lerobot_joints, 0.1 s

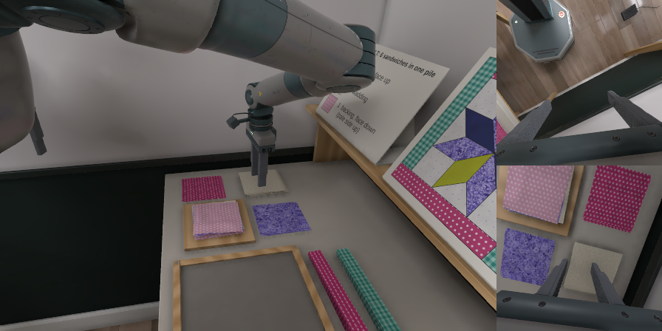R joints 65 44 -96 79 -104 64 -76, 623 -344 55, 0 0 -100, 90 43 0, 53. L joints 26 43 -34 128 56 -115 55, 443 276 193, 0 0 -100, 0 100 0, 128. Torso joints 857. Base. Camera -222 -438 598, 85 13 -51, 15 -99 1
{"right_j1.pos": 65.4, "right_j2.pos": 43.8, "right_j3.pos": -96.4, "right_j4.pos": 79.4, "right_j5.pos": -104.4, "right_j6.pos": 64.1, "right_j7.pos": -75.6, "right_grip.pos": 42, "left_j1.pos": 25.6, "left_j2.pos": 42.7, "left_j3.pos": -33.9, "left_j4.pos": 127.9, "left_j5.pos": 55.5, "left_j6.pos": -114.9, "left_j7.pos": 54.7, "left_grip.pos": 100, "t1.pos": 856.5, "forward.pos": 0.0, "left.pos": 0.0, "turn_left.pos": 0.0}

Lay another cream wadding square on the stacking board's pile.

{"right_j1.pos": 64.5, "right_j2.pos": 42.9, "right_j3.pos": -95.6, "right_j4.pos": 75.3, "right_j5.pos": -103.7, "right_j6.pos": 63.0, "right_j7.pos": -74.0, "right_grip.pos": 42, "left_j1.pos": 25.6, "left_j2.pos": 42.7, "left_j3.pos": -33.9, "left_j4.pos": 127.9, "left_j5.pos": 55.6, "left_j6.pos": -114.9, "left_j7.pos": 54.7, "left_grip.pos": 100, "t1.pos": 856.5, "forward.pos": 0.0, "left.pos": 0.0, "turn_left.pos": 0.0}
